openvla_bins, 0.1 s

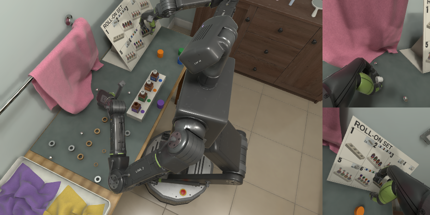R -71 -411 1209, -6 50 87, -77 -57 28, 33, tips 15 23 124, 23 71 125, 6 71 125, -10 41 66, -21 39 60. L -256 -64 1159, 13 -8 99, 94 34 -9, 8, tips 15 -30 124, 16 -60 126, 7 -45 63, -10 -42 56, -22 -42 51. Base. Camera 1836, 6 -49 -87

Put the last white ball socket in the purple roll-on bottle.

128 128 128 128 128 128 87 128 128 128 128 128 128 128 128 128 128 128 128 128 128 128 131 127 122 120 126 137 0 128 128 128 128 128 128 128 128 128 128 128 128 128 128 128 128 128 128
